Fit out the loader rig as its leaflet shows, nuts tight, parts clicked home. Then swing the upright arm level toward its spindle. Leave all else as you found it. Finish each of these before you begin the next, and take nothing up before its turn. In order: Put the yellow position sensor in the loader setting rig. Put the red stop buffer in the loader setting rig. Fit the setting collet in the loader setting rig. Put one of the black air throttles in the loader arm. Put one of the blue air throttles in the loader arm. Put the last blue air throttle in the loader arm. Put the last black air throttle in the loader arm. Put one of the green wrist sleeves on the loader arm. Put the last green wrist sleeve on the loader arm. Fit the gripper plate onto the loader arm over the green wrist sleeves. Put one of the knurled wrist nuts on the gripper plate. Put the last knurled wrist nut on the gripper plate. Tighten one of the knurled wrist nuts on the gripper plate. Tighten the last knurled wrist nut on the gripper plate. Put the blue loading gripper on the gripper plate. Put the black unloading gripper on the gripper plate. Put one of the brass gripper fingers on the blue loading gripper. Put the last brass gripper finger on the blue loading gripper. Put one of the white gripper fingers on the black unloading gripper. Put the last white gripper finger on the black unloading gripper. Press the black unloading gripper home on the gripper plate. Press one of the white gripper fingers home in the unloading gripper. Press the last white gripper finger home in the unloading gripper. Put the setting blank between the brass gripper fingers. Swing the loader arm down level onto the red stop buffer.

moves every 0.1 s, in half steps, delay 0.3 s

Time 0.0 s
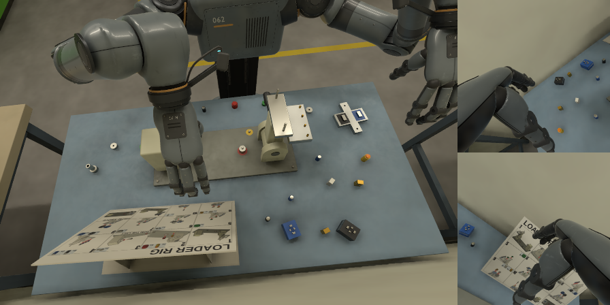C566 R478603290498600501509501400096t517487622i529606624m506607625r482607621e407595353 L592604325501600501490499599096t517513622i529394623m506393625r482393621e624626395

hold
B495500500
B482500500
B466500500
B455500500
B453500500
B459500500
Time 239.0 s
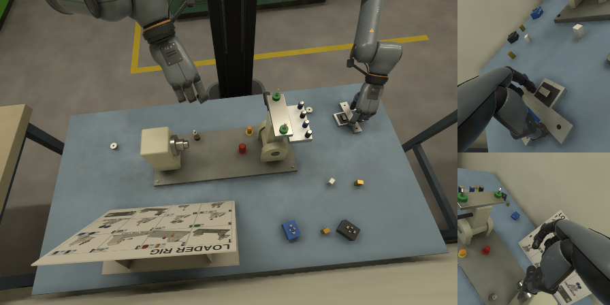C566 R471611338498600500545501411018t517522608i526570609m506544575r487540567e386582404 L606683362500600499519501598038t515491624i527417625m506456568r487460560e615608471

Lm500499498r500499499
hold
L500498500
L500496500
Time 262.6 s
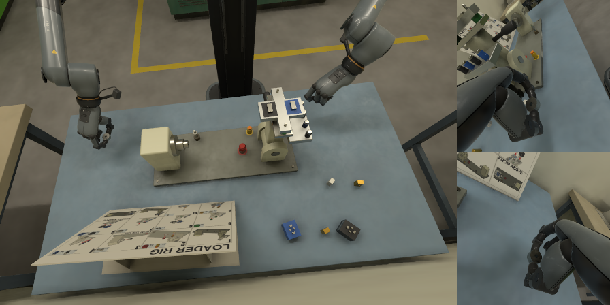C566 R384667340498600501465500406009t517528607i525563608m506545564r487542557e373579441 L569658366502600500587498550010t517472607i525437609m506455563r486457556e623595458

R533440503502492501500 L501416478502502501500
R540442502502490501500 L501414478
R546444504501486498500 L501414478500502500500
R550446506501486498500 L499416478
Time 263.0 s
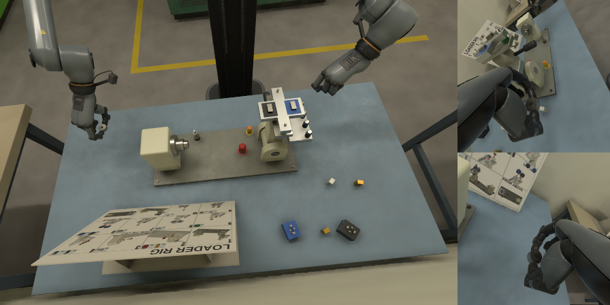C566 R388655341498600501470500405009t517528607i525563608m506545564r487542557e372570441 L569642362502600500587498548010t517472607i525437609m506455563r486457556e624590455

R552446507500486500500e509452496 L493426473500502500500
R553446505500484500500 L483438462
R553448505501484498500 L469454454
R554446503501484498500 L457466447
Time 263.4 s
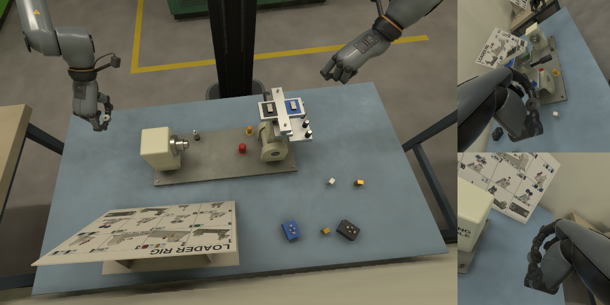C566 R400641342497600500480500402009t517528607i525563608m506545564r487542557e373555440 L569622356502600500588498547010t517472607i525437609m506455563r486457556e625584447

R554446503500486500500 L449474440499502502500
R551448504500486500500 L445480436
R554450503501484498500 L445482436
R556452503500484500500 L444484437
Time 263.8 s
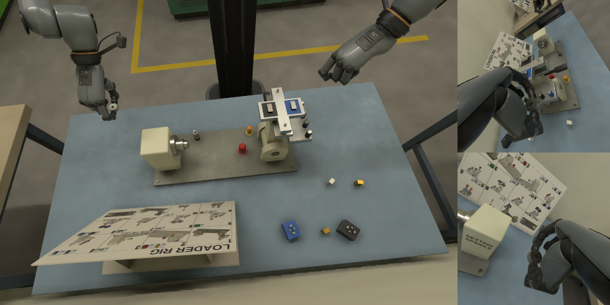C566 R412629343497600500492500400009t517528607i525563608m506545564r487542557e373555442 L560613345502600500589499546010t517472607i525437609m506455563r486457556e621586431

R558456504500486500500 L445488443
R562464504502486501500 L449494452
R568470502502484501500 L452502459
R572476500501484498500 L456508465
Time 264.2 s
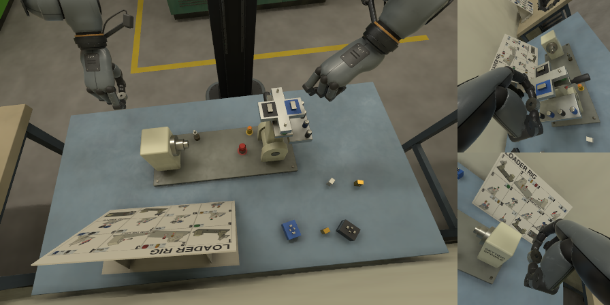C566 R424619344497600500503500400009t517528607i525563608m506545564r487542557e374552440 L548610331501600500589499546010t517472607i525437609m506455563r486457556e612588415

R573480498499484497500 L455512470
R573482498500484500500 L456514472
R574484499500484500500 L460516477
R575482497499484497500e544454463 L465514480
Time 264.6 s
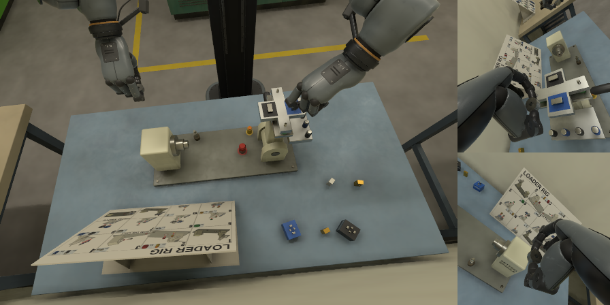C566 R439614344497600500515501401009t517528607i525563608m506545564r487542557e380538432 L538611323501600500589499546010t517472607i525437609m506455563r486457556e604589405

R573482498499486497500 L474516485
R569484501501486498500 L483516490
R559486502500488500500 L489514496
R547488499500490500500 L497512498
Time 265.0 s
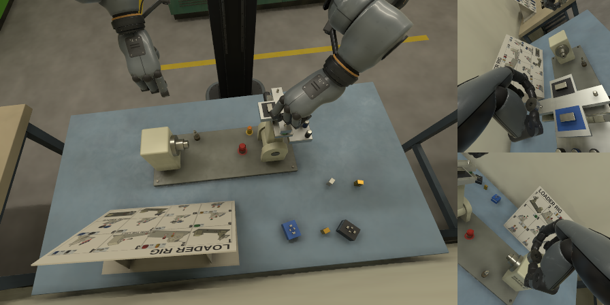C566 R455610343497600500526501403009t517528607i525563608m506545564r487542557e391526423 L530615319501600500589499546010t517472607i525437609m506455563r486457556e598590401

R532490500498492499500 L497508501
R519494499 L497504501
R509498501501498498500 L497502501
hold
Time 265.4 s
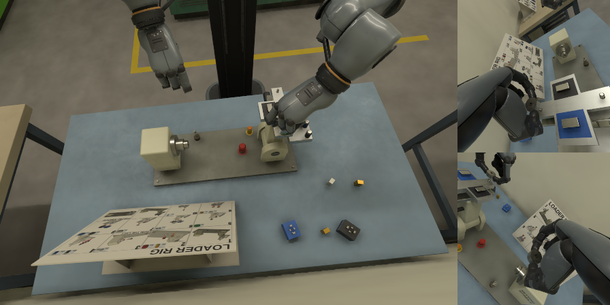C566 R465608343497600500534501406009t517528607i525563608m506545564r487542557e398521419 L529618318501600499589499546010t517472607i525437609m506455563r486457556e597591400

hold
R499498502498500499500
hold
hold
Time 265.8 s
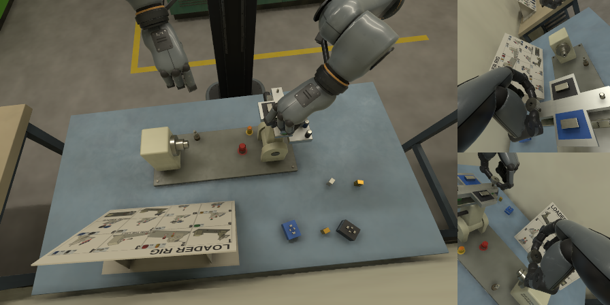C566 R467608343498600500534501406009t517528607i525563608m506545564r487542557e398521418 L528618318501600499589499546010t517472607i525437609m506455563r486457556e597591400

hold
Lt502497498
L502500501
R500500500
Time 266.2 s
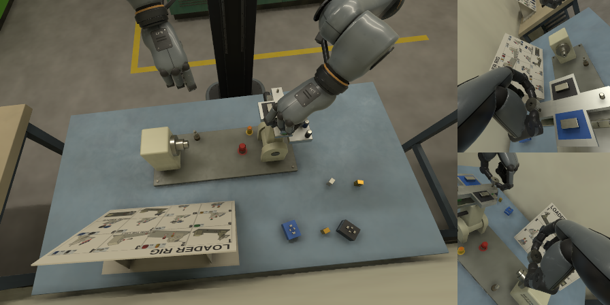C566 R467607343498600500535500406009t517528607i525563608m506545564r487542557e398521419 L528618318501600499589499546010t517472607i525437609m506455563r486457556e597591400

L501502503
L502504501
L502504501
L502504501
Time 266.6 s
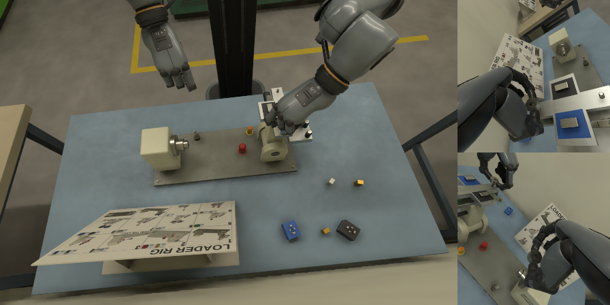C566 R467607343498600500534501406009t517528607i525563608m506545564r487542557e398521419 L528618318501600499589499546009t518472607i525437609m506455563r486457556e597591401

L500504500
hold
L500504500
hold
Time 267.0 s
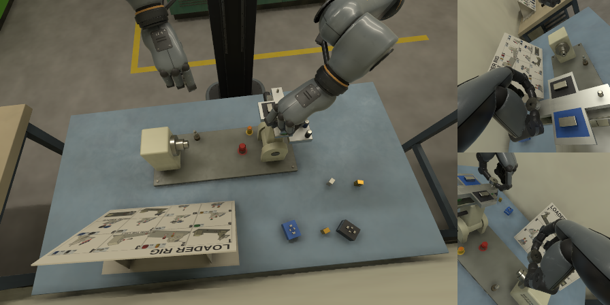C566 R467607343498600500534501406009t517528607i525563608m506545564r487542557e398521419 L529619318501600499589499546009t518472607i525437609m506455563r486457556e597592401

L499504502
L499504502
hold
L500504500
